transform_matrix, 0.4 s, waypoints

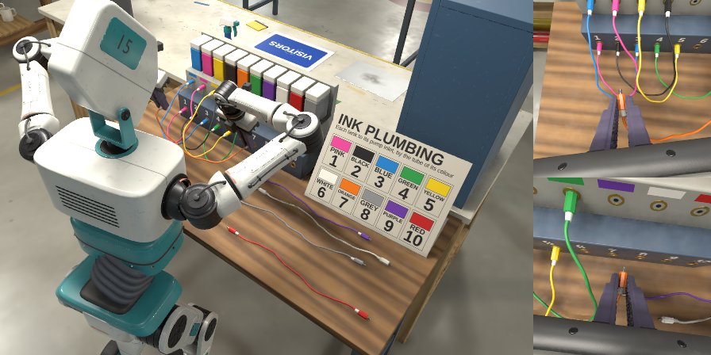R 504 -147 102, 36 -10 -93, -27 -96 0, 13. L 452 146 200, 37 -1 -93, -4 -100 0, 13. Base. Camera -577 -657 1071, 67 27 -69, 40 -91 3
right matrix: 0.894 -0.270 0.357 0.504 -0.249 -0.963 -0.104 -0.147 0.372 0.004 -0.928 0.102; gripper: 0.013
left matrix: 0.927 -0.043 0.372 0.452 -0.042 -0.999 -0.012 0.146 0.372 -0.005 -0.928 0.200; gripper: 0.013
base: 0.000 0.000 0.000

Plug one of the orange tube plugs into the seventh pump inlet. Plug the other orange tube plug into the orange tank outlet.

right matrix: 0.901 -0.244 0.360 0.528 -0.225 -0.970 -0.095 -0.134 0.372 0.004 -0.928 0.064; gripper: 0.000
left matrix: 0.921 -0.093 0.377 0.459 -0.086 -0.996 -0.035 0.138 0.379 0.000 -0.925 0.200; gripper: 0.000
